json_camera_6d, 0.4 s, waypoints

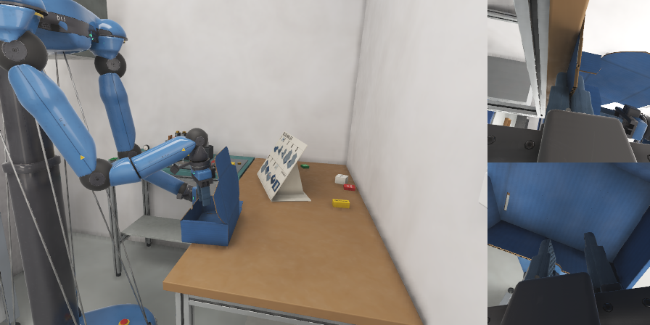R -140 133 1053, 7 94 32, 42 26 -87, 36. L -136 180 1303, 72 19 -66, 4 -97 -24, 6. Base. Camera 507, 3 -97 -25
{"right": {"position": [-0.140, 0.133, 1.053], "rotation": [0.903, -0.199, 0.379, 0.422, 0.260, -0.868], "gripper": 0.036}, "left": {"position": [-0.136, 0.180, 1.303], "rotation": [0.689, -0.154, 0.709, 0.035, -0.969, -0.245], "gripper": 0.006}, "base": [0.000, 0.000, 0.000]}

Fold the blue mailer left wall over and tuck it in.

{"right": {"position": [-0.135, 0.124, 1.091], "rotation": [0.756, -0.282, 0.591, 0.651, 0.231, -0.723], "gripper": 0.036}, "left": {"position": [-0.136, 0.181, 1.304], "rotation": [0.689, -0.153, 0.709, 0.037, -0.969, -0.245], "gripper": 0.000}, "base": [0.000, 0.000, 0.000]}
